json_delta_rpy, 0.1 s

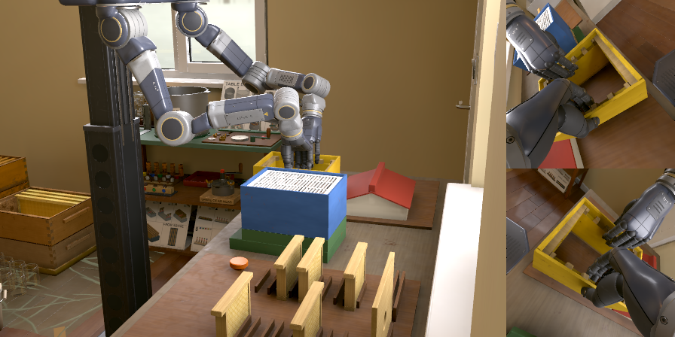R 505 -75 109, 0 -14 -99, -1 99 -14, 13, tips 15 32 124, 21 59 125, 4 59 125, -12 59 122, -28 57 109. L 504 75 108, 0 14 -99, 0 99 14, 13, tips 15 -35 124, 21 -62 125, 4 -63 125, -13 -62 121, -27 -59 109. Base. Camera 958 -1610 605, -33 90 -28, 94 34 -2

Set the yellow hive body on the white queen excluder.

{"right": {"position": {"x": 0.0, "y": 0.1, "z": 7.5}, "grip": 0.00}, "left": {"position": {"x": 0.1, "y": 0.2, "z": 7.5}, "rotation": {"roll": -0.1, "pitch": 0.0, "yaw": 0.2}, "grip": 0.00}}
